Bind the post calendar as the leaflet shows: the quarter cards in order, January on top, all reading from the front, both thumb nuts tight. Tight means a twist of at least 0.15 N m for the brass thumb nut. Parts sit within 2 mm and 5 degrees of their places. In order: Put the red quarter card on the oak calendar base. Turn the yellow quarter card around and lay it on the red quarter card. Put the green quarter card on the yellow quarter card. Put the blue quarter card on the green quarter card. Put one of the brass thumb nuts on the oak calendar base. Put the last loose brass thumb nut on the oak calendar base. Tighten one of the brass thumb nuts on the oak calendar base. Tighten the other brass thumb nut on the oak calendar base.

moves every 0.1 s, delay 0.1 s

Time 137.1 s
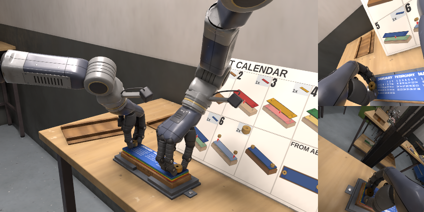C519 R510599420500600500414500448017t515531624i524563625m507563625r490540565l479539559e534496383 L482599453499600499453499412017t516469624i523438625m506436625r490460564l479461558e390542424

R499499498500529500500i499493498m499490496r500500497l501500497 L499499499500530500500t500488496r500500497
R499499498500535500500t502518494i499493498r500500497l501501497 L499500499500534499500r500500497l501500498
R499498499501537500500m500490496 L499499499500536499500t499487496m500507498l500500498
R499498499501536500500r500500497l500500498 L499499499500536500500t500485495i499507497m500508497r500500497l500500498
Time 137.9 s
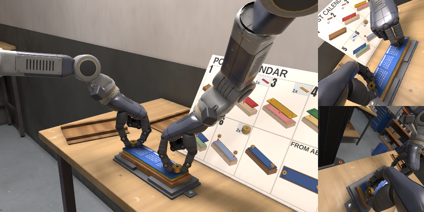C519 R510599420500600500412500547015t515532624i524562624m506563625r490541558l479540553e543495356 L481599453499600500400499495015t516468624i524439625m506437625r490459558l479460553e386541422

R499499500500538500500t501515495i499494498m500491497r500501498l500501498 L499500499499540500500
R499499500500543500500t501512497i499496499m500493498 L499500499500544499500t500485495i499505498m499508497r499499498l500499499
R499498501501548500500t501514496i499495499m500492497r500501499l500501499 L499499499500548499500t500483494i499506498m499509496
R499498502501545500500t501517495i499494498m499491496r500502499e504486514 L499499499500545500500r499499499
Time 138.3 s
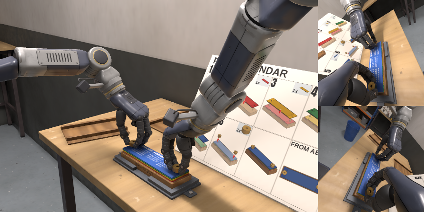C519 R510599420500600501467499594016t515531624i523562625m506562625r490542556l478541551e545490351 L481599453500600501423500564014t516468624i524441624m505437625r490458556l478458551e401543425

R500499502501538500500t502519494i499493498m499490496e500499509 L500499499499538501500r500498499
R500499500500533499500i499494498m499491496e497510498 L500499498499535501500t499482494i499504499m500508497
R500499501500536499500e491527483 L500499498500537500500
R501500501500545499500e483544475 L500500497501546500500
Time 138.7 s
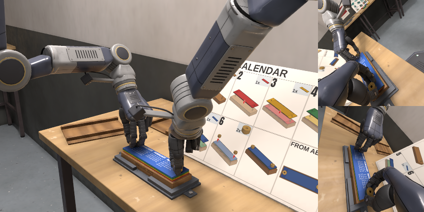C519 R510599420500600501514500599015t515531624i524561625m505561625r490543556l478542551e543494349 L481599453500600500461500592014t516469624i524441624m505438624r490457556l478458551e417542431

R501499501500552499500 L500500497501553501500
R502499502500555499500e466556492 L500499498500556501500m500505498
R502500502500556499500 L500499498500557501500
R503499502500556499500e452553509 L500500498501557501500t496480493i499503499
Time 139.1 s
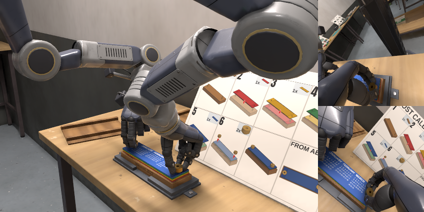C519 R511599420500600500582500558015t515530624i523561624m505561625r490543556l478542551e529518344 L481599454500600500540500591015t518470624i524441625m505439624r490457556l478458551e431538439

R502499500500547499500i499495498m501493497 L500500497501548501500
R502500499500525499500t502519494i499496499 L500499497500526501500
hold
R502499499500501499500 Lt494481493i499505498
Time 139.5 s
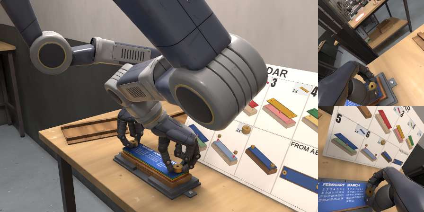C519 R511599420500600499598500518016t514531624i523561625m506561625r490543556l478542551e518529347 L481599454500600500575500566015t518469624i524440625m505439625r490457556l478458551e436535442

Rt502517494m499493497
hold
Rt501510497i499497499m500496498 L499500496t496489497i500503499m500504499
R503500500501498499500t500502500i500499500m501499500 L499500496501499500500t500498500i500501500m500501500
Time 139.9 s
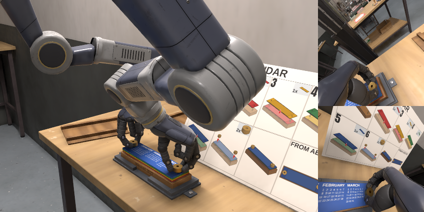C519 R510599420500600499598500518016t514531624i523561625m506562625r490543556l478542551e517529347 L481599454500600500575500566015t517469624i524440625m505438625r490457556l478458551e436535442

R502500500501493499500t500499500i500501500m501501500 L499500497501494500500t501501500i500499500m500499500
R501500500500482500500t500498500i500503500m500503500 L499501497501483501500t500502500i499497500m500497500
R501500500500470500500t500497500i500505500m500504500e530474494 L499501498501471501500t499502499i499496500m500496500
R500500500500459500500t500495499i500507500m500507500r500499501l500499501 L499500499501459500500t499504499i500494500m500494500r500501501l500501501
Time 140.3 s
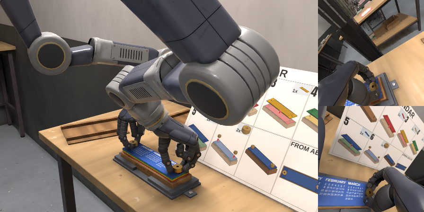C519 R511599420501600500587499549024t515526625i523565625m506565625r490543556l478542551e525523345 L481599453500600500550500586023t518474624i523436625m505435625r490457556l478458551e434537441

R499500499500452500500r500499502e540454495 L498500499500452500500t497504499i500494500r500501502l500500503
R498500499500449500500r500498506l501498505 L498500500500450500500t497503500m501496500r500502506l500501503
R498500499500449500500t500499500r500499504l501499504e531449507 L498499500500450500500i500497501r500501504l501502506
R498499499500449500500r500497505l501498504 L498499500501450499500t499500501r500502506
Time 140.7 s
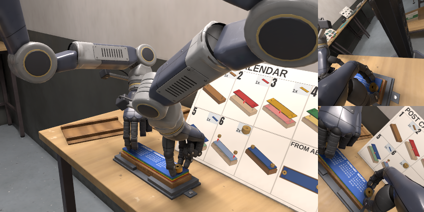C519 R511599420501600500539499592031t515523624i523569625m507570625r490541560l479540555e540503345 L481599453499600500486500599031t515477624i523431625m506431625r490459560l478460555e422541434

R499499499500449500500t500500501i500501501r500498503l500500504 L499500500501450500500r500501505l500500503
R499499499500449501500r500499503l500500504 L499500500500451500500t500499500l500500502
R499499499500448501500t500501500 L499500500500451499500
R499499499500448500500r500500502 L499500499501450499500r500500501
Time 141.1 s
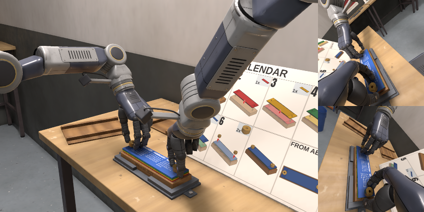C519 R511599420501600500456500590032t515523624i523570626m507570625r490539564l478539559e545489352 L481599453499600500416499554031t515476624i524430626m506430625r490460565l478461559e403543426

R499499500500450500500r500500502e499497522 L500500499501451500500r500500501l501500501
R499499501500453500500 L500501500501454500500
R498500500500455500500r500501501e493514519 L500501499501456499500e473494488
R499500500500457500500e491519517 L500500498501458499500e485495482
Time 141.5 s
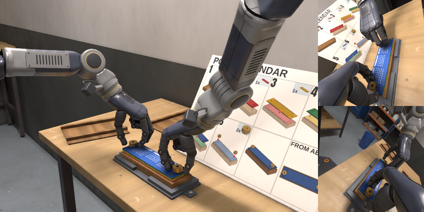C519 R510599421500600501412500547031t515524624i523570626m507570625r490539566l478539560e544490361 L481599453498600500400498496031t515476624i524430626m506430625r490460566l479461559e387541421

R501500498499460500500e489517522 L500499498501460500500e496496479
R500499499499470500500 L501499499500469499500
R499500499499486500500 L501499500500485499500
R499500500
